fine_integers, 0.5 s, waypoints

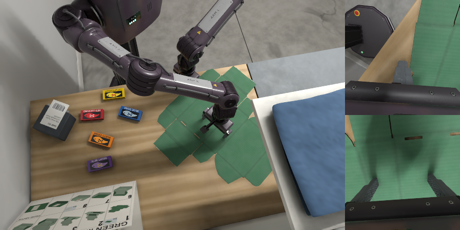R 594 -26 15, 0 0 -100, -100 -1 0, 110. L 358 30 22, -1 0 -100, 100 1 -1, 0. Base. Camera 679 -381 1054, -23 24 -94, 71 71 1
59443,-2606,1490,-22270,22155,-17,10995,35817,2972,2154,-22087,-22215,139,0,0,0,0

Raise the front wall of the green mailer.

59427,-2583,964,-22226,22120,-148,11000,36099,2972,1154,-22061,-22195,288,12,9,12,1
